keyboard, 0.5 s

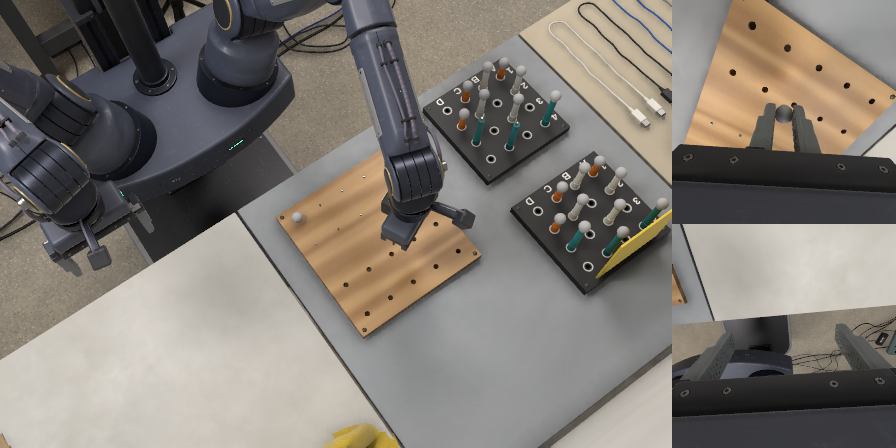R -381 1003 411, 0 100 0, -83 0 -56, 110. L 66 1174 490, 0 100 0, -50 0 -86, 18. Base. Camera 2063, -4 92 40, 100 5 0

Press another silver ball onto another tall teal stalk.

L> d79 r22 w79 x18
